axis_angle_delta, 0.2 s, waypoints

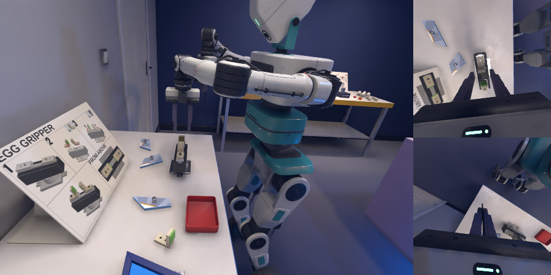R 308 -279 285, 1 0 -100, -26 97 0, 4. L 448 -1 178, -1 0 -100, -99 14 1, 46. Base. Camera 527 782 517, -21 -88 -43, -98 20 8

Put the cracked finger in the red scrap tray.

right position: -0.2 -0.2 0.0; rotation: -0.86 0.30 -0.41 0.5; gripper: 0.0
left position: 0.2 -0.1 -3.0; rotation: -0.73 -0.68 0.05 0.5
base: 0.0 0.0 0.0
